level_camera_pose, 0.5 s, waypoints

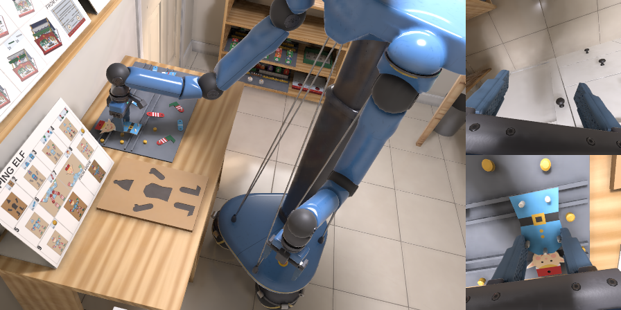R -271 1056 1073, 0 100 0, -19 0 -98, 48. L 291 1068 549, -2 100 -2, 77 0 -63, 94. Base. Camera 1120, 10 74 67, 99 -13 0
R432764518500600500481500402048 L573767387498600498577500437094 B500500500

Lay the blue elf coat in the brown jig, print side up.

R455764478500600500481500402038
